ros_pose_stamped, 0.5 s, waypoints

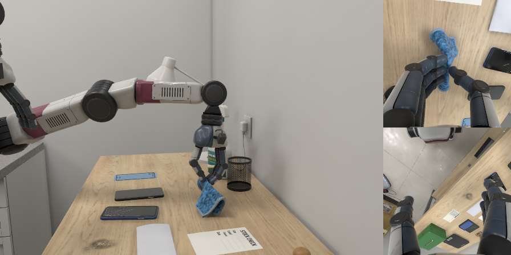R 452 85 1155, 0 0 -100, 0 100 0, 126, tips 0 -75 145, 23 74 147, 0 74 147, -23 74 147. L 706 521 973, 1 -16 -99, -65 -75 11, 3, tips 0 12 145, 23 -9 146, 0 -9 147, -23 -9 147. Camera 1217 -204 1261, -61 78 -16, 79 61 -1
right_pose: {position: {x: 0.4524, y: 0.0849, z: 1.1552}, orientation: {x: 0.000, y: 1.000, z: 0.000, w: 0.000}}
right_gripper: {position: 0.1261}
right_thumb: {thumb_x: 0.0000, thumb_y: -0.0753, thumb_z: 0.1451}
right_index: {index_x: 0.0230, index_y: 0.0736, index_z: 0.1467}
right_middle: {middle_x: 0.0000, middle_y: 0.0736, middle_z: 0.1467}
right_ring: {ring_x: -0.0230, ring_y: 0.0736, ring_z: 0.1467}
left_pose: {position: {x: 0.7056, y: 0.5207, z: 0.9728}, orientation: {x: 0.936, y: -0.344, z: 0.031, w: 0.073}}
left_gripper: {position: 0.0030}
left_thumb: {thumb_x: 0.0000, thumb_y: 0.0116, thumb_z: 0.1447}
left_index: {index_x: 0.0230, index_y: -0.0087, index_z: 0.1462}
left_middle: {middle_x: 0.0000, middle_y: -0.0091, middle_z: 0.1470}
left_ring: {ring_x: -0.0230, ring_y: -0.0091, ring_z: 0.1467}

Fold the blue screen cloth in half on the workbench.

right_pose: {position: {x: 0.4526, y: 0.0849, z: 1.1551}, orientation: {x: 0.000, y: 1.000, z: 0.000, w: 0.000}}
left_pose: {position: {x: 0.7047, y: 0.5212, z: 0.9716}, orientation: {x: 0.936, y: -0.344, z: 0.030, w: 0.073}}
left_gripper: {position: 0.0000}
left_thumb: {thumb_x: 0.0000, thumb_y: 0.0111, thumb_z: 0.1441}
left_index: {index_x: 0.0230, index_y: -0.0088, index_z: 0.1462}
left_middle: {middle_x: 0.0000, middle_y: -0.0072, middle_z: 0.1460}
left_ring: {ring_x: -0.0230, ring_y: -0.0091, ring_z: 0.1468}
